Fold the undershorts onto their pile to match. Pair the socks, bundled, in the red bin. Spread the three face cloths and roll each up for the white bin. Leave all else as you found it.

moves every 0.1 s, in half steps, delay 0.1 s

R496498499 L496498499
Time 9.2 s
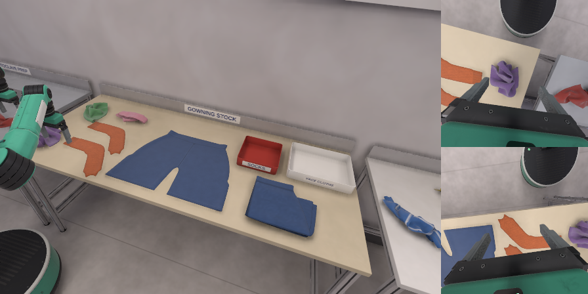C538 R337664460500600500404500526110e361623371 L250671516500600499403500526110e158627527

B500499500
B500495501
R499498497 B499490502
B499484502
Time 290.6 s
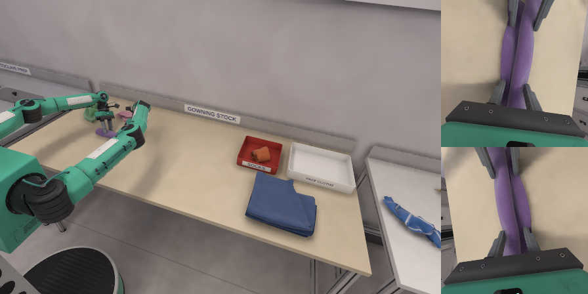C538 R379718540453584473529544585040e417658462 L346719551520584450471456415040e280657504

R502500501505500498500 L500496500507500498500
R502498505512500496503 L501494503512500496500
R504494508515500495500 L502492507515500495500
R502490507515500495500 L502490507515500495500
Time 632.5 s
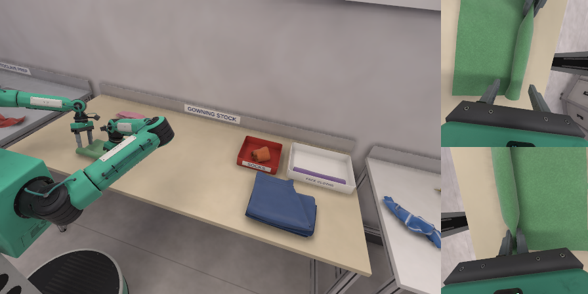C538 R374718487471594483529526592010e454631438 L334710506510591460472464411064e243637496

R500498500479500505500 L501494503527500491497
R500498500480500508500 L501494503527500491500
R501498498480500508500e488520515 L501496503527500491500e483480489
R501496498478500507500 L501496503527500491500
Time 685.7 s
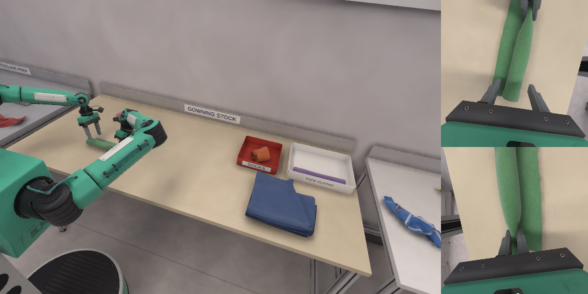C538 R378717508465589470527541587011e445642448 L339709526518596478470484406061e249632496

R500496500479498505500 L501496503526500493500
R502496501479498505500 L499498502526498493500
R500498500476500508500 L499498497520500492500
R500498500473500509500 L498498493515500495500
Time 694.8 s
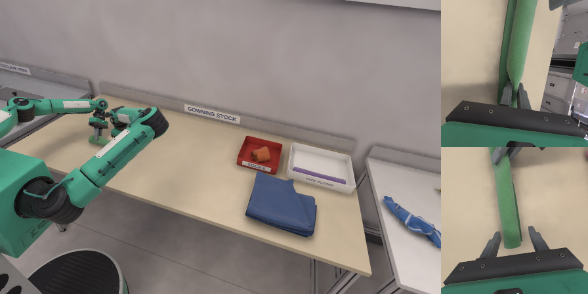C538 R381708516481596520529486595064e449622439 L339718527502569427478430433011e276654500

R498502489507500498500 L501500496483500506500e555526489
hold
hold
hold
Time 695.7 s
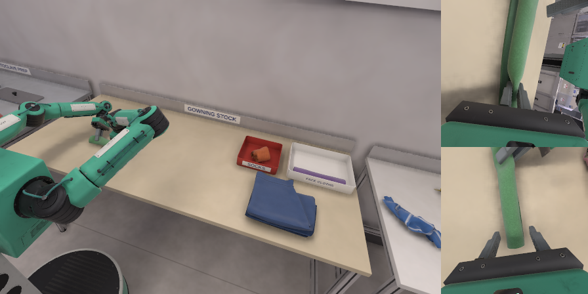C538 R380710514483595526529480594064e449620438 L339718527499559420481421442011e285658499

R500534500503500499497
R499530497
R499524497502500501485
R499514497
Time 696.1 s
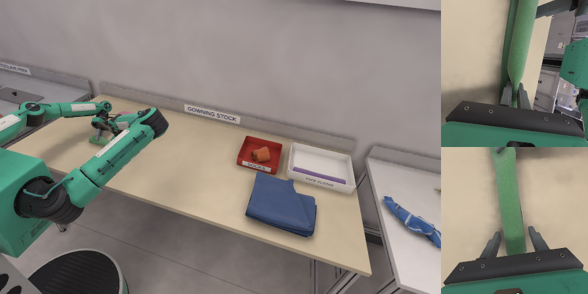C538 R381718515484595527529478593061e448623440 L339718527499559420481421442011e285658499

R501504498
hold
R498500499500500500496
hold
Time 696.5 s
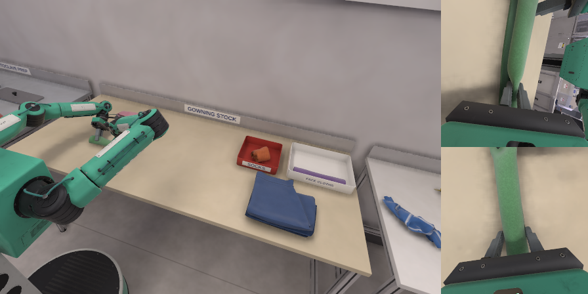C538 R381720515483595528529477593048e448625441 L339718527499559420481421442011e285658499

hold
hold
R501498498500500500496
hold
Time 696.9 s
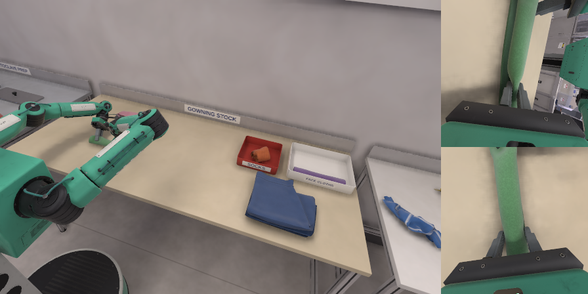C538 R380720515483595528529478593040e448625441 L339718527499559420481421442011e285658499

R499500497
hold
hold
R499498497500500500496
hold
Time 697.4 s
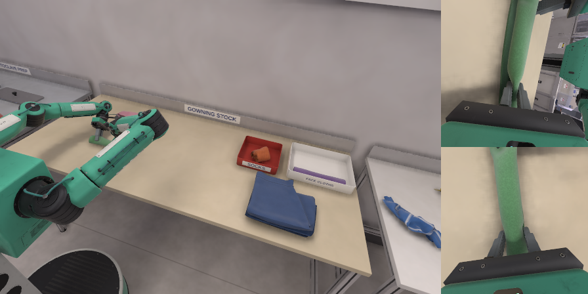C538 R381720515483595528529478593036e448625441 L339718527499559420481421442011e285658499

R501498498500500500490
hold
R500496500500500500490
R498494499500500500490
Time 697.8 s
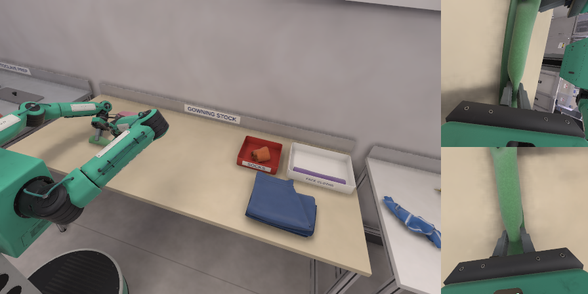C538 R381720515483595528529478593019e448625441 L339718527499559420481421442011e285658499

R499492497500500500490
R499492497500502500490
R501494498500502500492
hold
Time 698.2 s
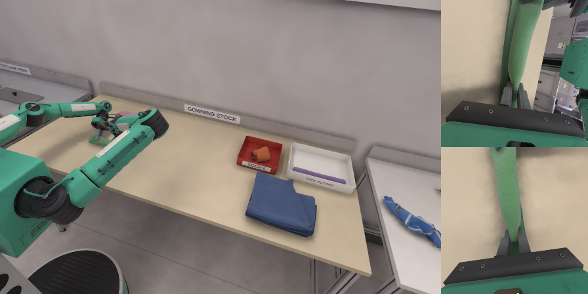C538 R381719515483595528529478593014e449624441 L339718527499559420481421442011e285658499

hold
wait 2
L495490490500500500511
L494482483500500500529
L494478483
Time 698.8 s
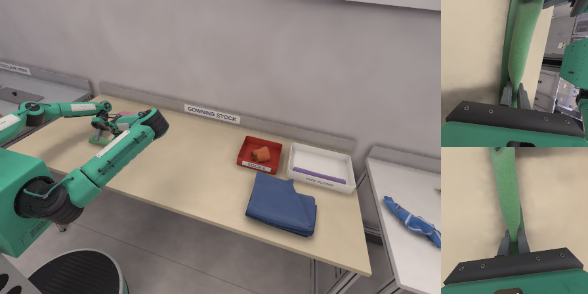C538 R381719515483595528529478593014e449624441 L339718526499559420481421442019e284658499

L494482487500500500519
L496486492
L499490497500500500504
L502494507507500498500
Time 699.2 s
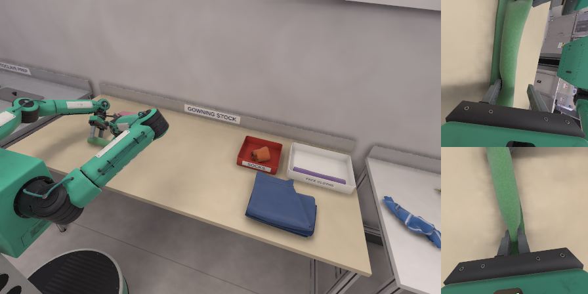C538 R381719515483595528529478593014e449624441 L338714524499560420481421442058e280654500

L505496517515500495500
L507498522517500494500
R499498497498500499500 L508498520519500494500
R499498497489500502500 L505496515519500494500
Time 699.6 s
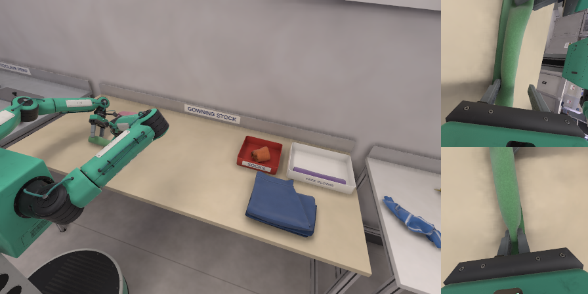C538 R381719515483595528529478593014e448624441 L339714528501567426479428434062e280651500

R500498496478500507500 L503492510520500492503
R499498497476500508500 L502492505522500493500
R499498497474500507500 L500488504522500493500
R498496499473500509500 L501486503522500493500
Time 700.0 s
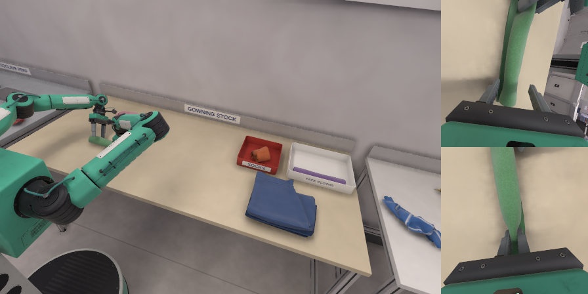C538 R381719515480597516530491595013e449628442 L340713530504576435476438426065e275647500

R498496499473498509500 L500486504520500492500e480470497
R500498500473498509500e482530521 L501488503520500492500
R501496498473500509500 L500490504522500493500
R499496497476500508500 L501492503524500494500
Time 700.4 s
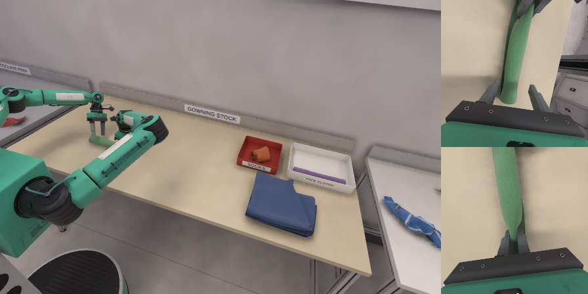C538 R381718515473596494529515595013e446635446 L341710532509586449472453416065e267638499

R499498497478500507500 L501494503526498493497
R501498498479500505500 L501492503527498491500
R501496498479500505500 L501492503527500491500
R499496497479500505500 L501494503527500491500
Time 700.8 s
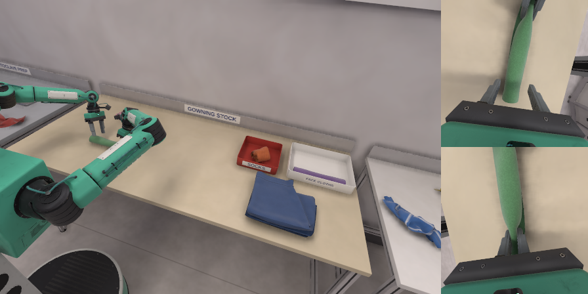C538 R381718515468593480528529591012e443639449 L341710533513592464471469409062e261633498

R501496498478500507500 L501494503527500491500
R499498497478500507500 L499494502527500491500
R499498497481502506500 L502496501527500491500
R499498497481500506500 L502496501527500491500
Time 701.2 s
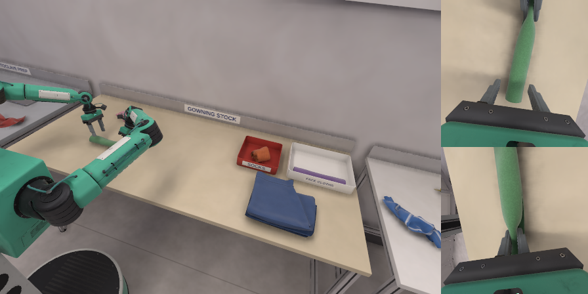C538 R380717515464587466526545586012e439644452 L341709534519597483469489405062e254628496

R501496498478500507500 L500496500526500493500e483478489
R501496498476500508500 L499496497519500494500
R501498496474500507500 L498498493514500497500
R501500496472500507500 L496502488512498496500
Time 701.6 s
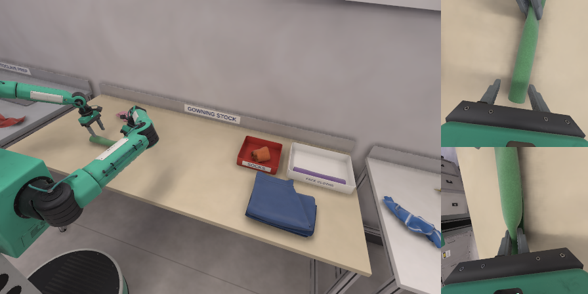C538 R380717515460579453524559578012e433650456 L341708534525597500469508405062e249624493

R500500496471500509500 L495504483510500495500
R499500497471500509500 L494504481510500497500
R501502498474500507500 L494504481510500497500
R500502496483500505500 L497502486507500498500
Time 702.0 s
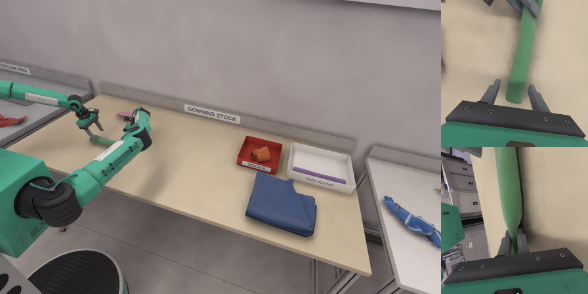C538 R380717516455563437519576562012e420661461 L340710531528596509470518406062e245621491

R500498494493500502500
hold
R500498496
hold
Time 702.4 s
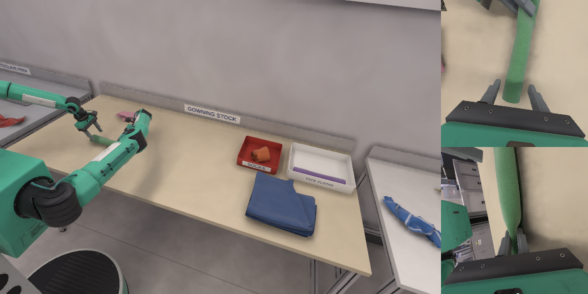C538 R381717515454559434518579559012e418663461 L340710530528595511470520407062e244620491

R500498496498500499500
L501498498
hold
hold
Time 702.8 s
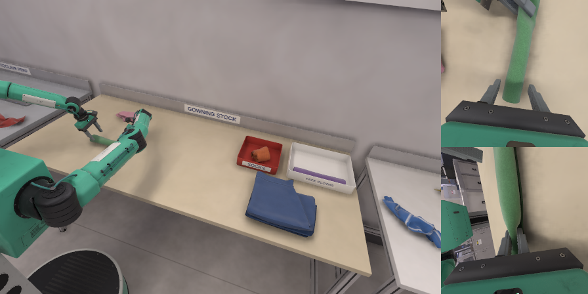C538 R380717515454559433518579558012e418663461 L340710530528595511470520407062e245620491

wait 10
L495514507496500505504
L491532514494498511503
L494540511
L497538501
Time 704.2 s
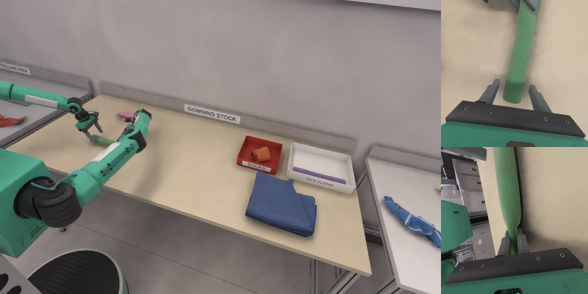C538 R380717515454559434518579558012e418663461 L339713532525596509470516406064e247622492

L499530497
L499522497500500500485
L501512498
hold
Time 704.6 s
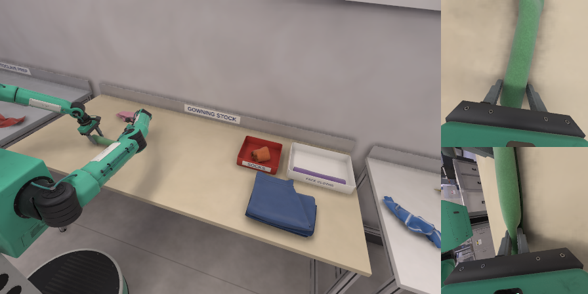C538 R380717515454559433518579558012e418663461 L338720532524597508470515406049e248626494

hold
L501498498502500501494
hold
L501500498500500500500
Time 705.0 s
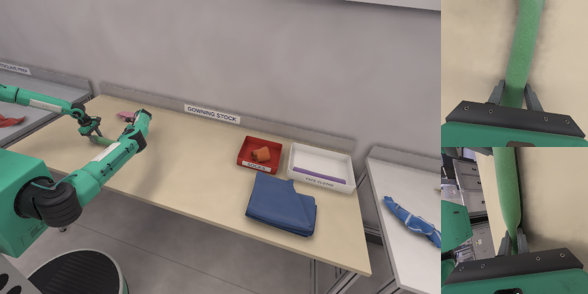C538 R380717515454559433518579558012e418663461 L338721532524597508470516406044e248626494

hold
hold
L501498498500500500494
hold
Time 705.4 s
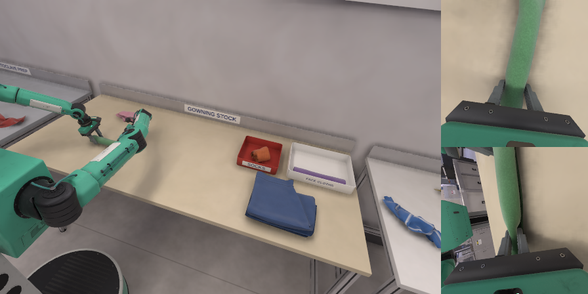C538 R380717515454559433518579558012e418663461 L338721532524597508470515406044e248626494

hold
L500498496500500500494
hold
L501498498500500500490
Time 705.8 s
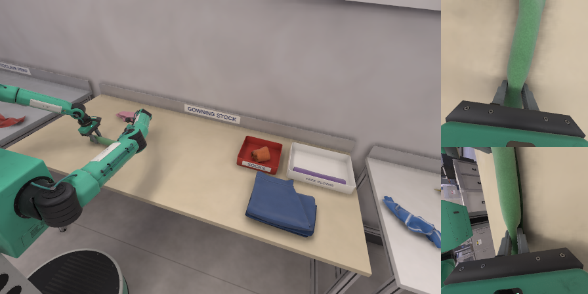C538 R381717515454559433518579558012e418663461 L338721532524597508470515406032e248626494

hold
L501498498500500500490
L501494498
L499494497500500500492
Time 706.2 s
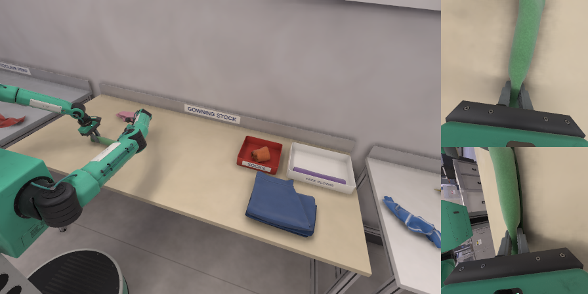C538 R380717515454559434518579558012e418663461 L338721532524597508470515406016e248626494

L501492498
hold
L501494498
hold
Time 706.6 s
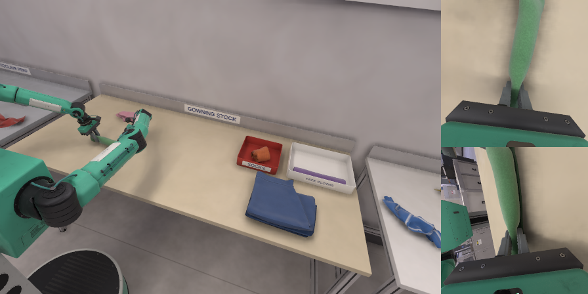C538 R380718515454559433518579558012e418663461 L338720532524597508470515406014e248626494

hold
hold
R498490489500500500510
R496482482500500500528
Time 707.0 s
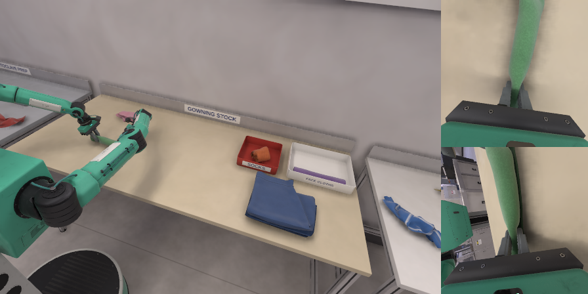C538 R380717515454559433518579558012e418663461 L338720532524597508470515406014e248626494

R496478482
R499480487500500500518
R499484491
R500490496502500501503
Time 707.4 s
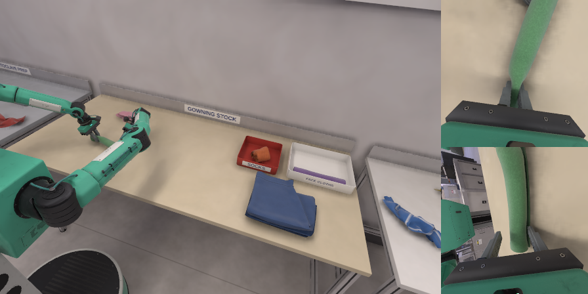C538 R380714513455559433518579558058e423659460 L338720532524597508470515406014e248626494

R502494505507500498500
R507496515514500497503
R508496520517500494500
R508498520519500494500e492480504
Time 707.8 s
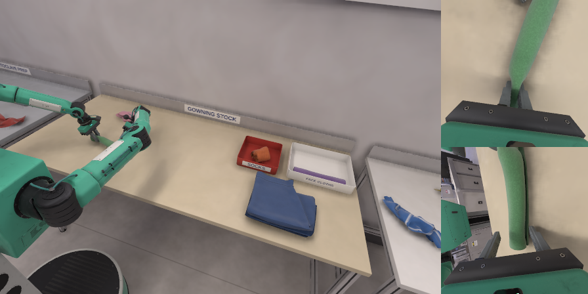C538 R380713515456564438519575564064e424657460 L338720532524597508470515406014e248626494

R505496517522502493500 Le503508503
R505490510526502493500
R504486506529500491500
R504482506529500491500
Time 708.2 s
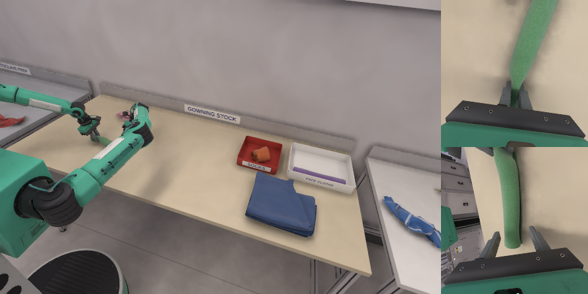C538 R382712519459576450523562575064e427651458 L338720532524597508470515406014e248626494

R502486505529500491500
R502488505527500491500
R502490505527500491500
R503492503527500491500
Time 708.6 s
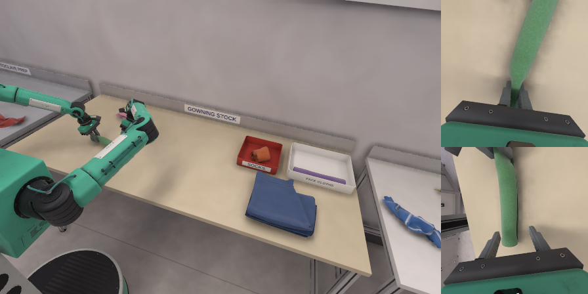C538 R382709520465587466527544586064e435642454 L338720532524597508470515406014e248626494

R504492501527500491500
R506492502527500491497e520466482
R506494500527500491500
R508494501527500491500
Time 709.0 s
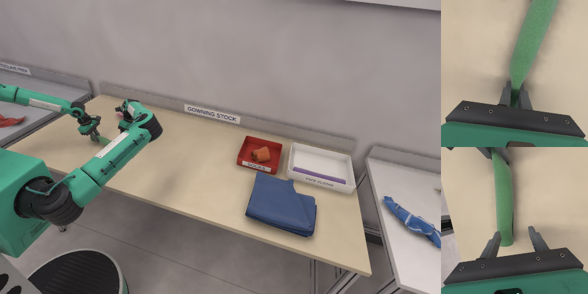C538 R383708521472595485529524593061e440635450 L339720532524597508470515406014e248626494

R506494500528500489500
R506496500526500488500
R503496499525500490500
R501498496525500490500
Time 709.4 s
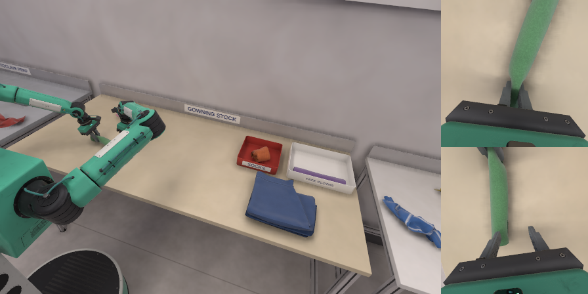C538 R384708522479598503530503595061e444628445 L339720532524597508470515406014e248626494

R496502482520500492500
R492504469515500495500
R495504475
hold
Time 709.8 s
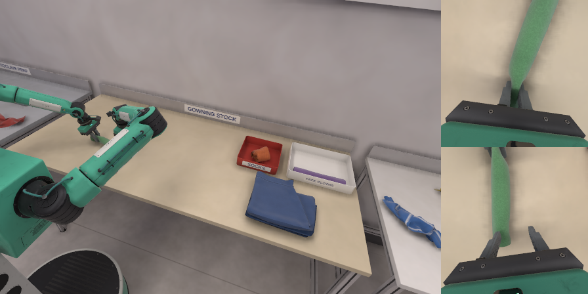C538 R384709518484597517529488595061e447623441 L338720532524597508470515406014e248626494

R499500497
hold
R498498495502502501503
R494498476507508498500e497478490
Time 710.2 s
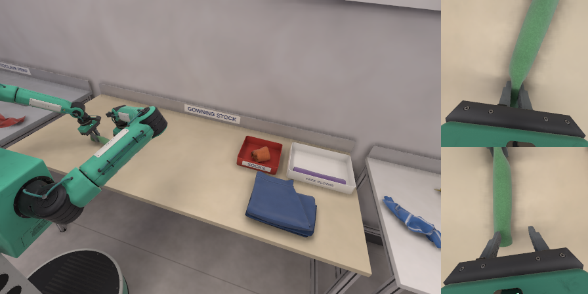C538 R383709518484597517530489595061e447622441 L339720532524597508470515406014e248626494

R488498457513514494500
R486496457517516494500
R490498469517516495500e497476490
R495508483512510496500e502504501
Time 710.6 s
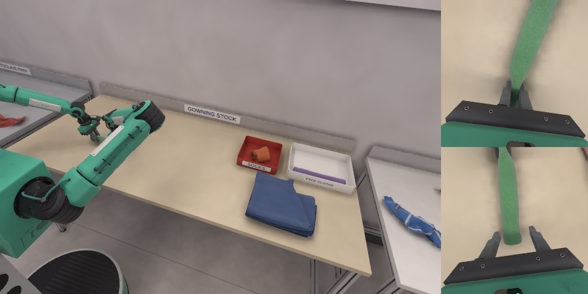C538 R381709511490596528538478590064e446614437 L338720532524597508470515406014e248626494

R500518496508504496500e504518508
R500530500506500496500e499524515
R500534500508500496500e503532516
R501534498508500496500e506536513
